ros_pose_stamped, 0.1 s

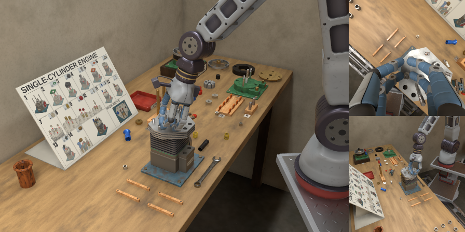R 723 -136 193, 31 4 -95, 21 -98 3, 4, tips 18 -12 145, 18 8 145, -18 12 147, -18 -14 146. Base. Camera 752 756 761, -4 -85 -52, -100 5 0
pose: {position: {x: 0.7227, y: -0.1362, z: 0.1930}, orientation: {x: -0.982, y: -0.106, z: -0.159, w: 0.003}}
gripper: {position: 0.0041}
thumb: {thumb_x: 0.0185, thumb_y: -0.0123, thumb_z: 0.1452}
index: {index_x: 0.0184, index_y: 0.0078, index_z: 0.1447}
middle: {middle_x: -0.0184, middle_y: 0.0119, middle_z: 0.1468}
ring: {ring_x: -0.0184, ring_y: -0.0139, ring_z: 0.1461}
base: {forward: 0.0000, left: 0.0000, turn_left: 0.000}

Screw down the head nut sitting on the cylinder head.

pose: {position: {x: 0.7240, y: -0.1401, z: 0.1908}, orientation: {x: -0.993, y: 0.015, z: -0.115, w: -0.003}}
gripper: {position: 0.0000}
thumb: {thumb_x: 0.0185, thumb_y: 0.0106, thumb_z: 0.1315}
index: {index_x: 0.0184, index_y: -0.0226, index_z: 0.1230}
middle: {middle_x: -0.0184, middle_y: -0.0246, middle_z: 0.1218}
ring: {ring_x: -0.0184, ring_y: 0.0216, ring_z: 0.1236}
base: {forward: -0.0001, left: 0.0000, turn_left: 0.000}
